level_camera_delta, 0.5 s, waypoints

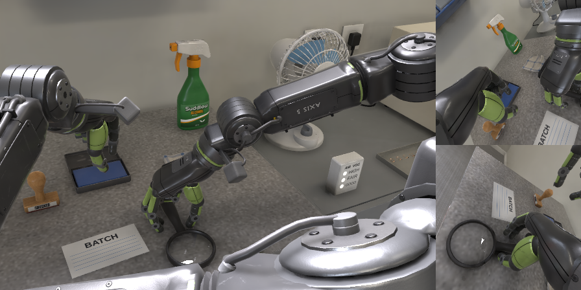R -54 517 570, -1 100 0, -99 -1 -10, 38, tips 15 20 124, 24 73 125, 6 73 125, -10 40 66, -21 40 59. L -164 389 584, 3 98 17, -16 18 -97, 13, tips 15 -27 124, 15 -66 125, 6 -44 74, -10 -40 66, -22 -39 59. Camera 531, 2 52 85, 100 -4 0

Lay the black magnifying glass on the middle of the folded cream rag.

R500502500500500500486t500506500i500491500m500491500r500499500l500500500 L500500500500500500501t500500500i499500500m500500501r500500500l500499500
